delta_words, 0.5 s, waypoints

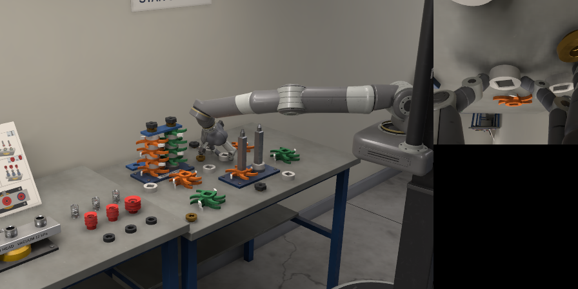R 36 873 2205, 32 84 44, -78 -4 63, 46, tips 0 -37 175, 30 107 171, 0 33 178, -30 106 171. Base. Camera 903, 0 35 94, 100 -1 0

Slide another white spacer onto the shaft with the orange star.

R right 12 up 75 near 36 ccw 13 close 15t500512497i500495503m500482495r500494504 B500500500
